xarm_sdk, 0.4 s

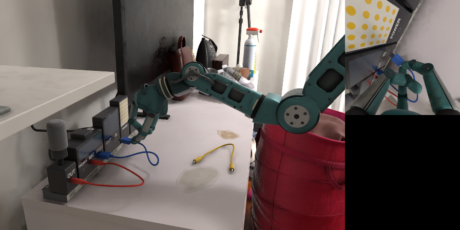R 554 -339 55, 45 -6 -89, -76 50 -42, 13, tips 0 29 105, 6 4 149, -7 4 149. Base. Camera 688 456 405, -28 -90 -33, -96 30 0
arm.set_servo_cartesian([554.1, -339.1, 54.9, -154.8, 10.6, -118.4])
arm.set_gripper_position(77)
arm.move_thumb(0.0, 29.4, 104.6)
arm.move_index(6.3, 3.6, 148.5)
arm.move_middle(-7.3, 4.2, 149.2)
base.move(0.0, 0.0, 0.0)

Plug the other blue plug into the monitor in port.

arm.set_servo_cartesian([558.5, -340.1, 54.9, -159.1, 8.4, -114.6])
arm.set_gripper_position(2)
arm.move_thumb(0.0, 29.3, 104.7)
arm.move_index(-1.1, -0.7, 143.3)
arm.move_middle(-1.6, 1.0, 145.7)
